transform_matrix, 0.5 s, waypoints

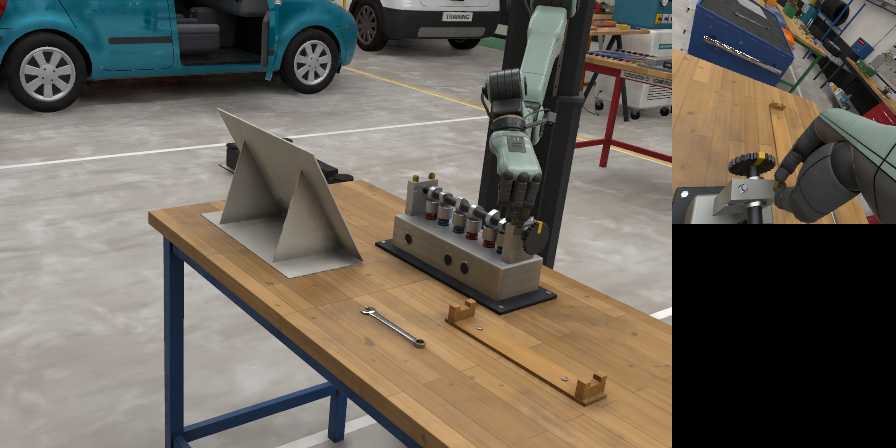R 797 -25 1041, 1 1 -100, 96 29 1, 0, tips 12 43 148, 22 67 150, 8 54 76, -14 52 67. Base. Camera 2314 -59 1549, -92 -20 -35, -23 97 7
matrix: -0.291 0.957 0.007 0.797 0.957 0.291 0.012 -0.025 0.010 0.011 -1.000 1.041; gripper: 0.000; thumb: 0.012 0.043 0.148; index: 0.022 0.067 0.150; middle: 0.008 0.054 0.076; ring: -0.014 0.052 0.067
base: 0.000 0.000 0.000

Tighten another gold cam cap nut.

matrix: -0.282 0.960 0.005 0.798 0.960 0.282 0.003 -0.028 0.002 0.006 -1.000 1.041; gripper: 0.001; thumb: 0.013 0.042 0.148; index: 0.022 0.068 0.150; middle: 0.008 0.053 0.077
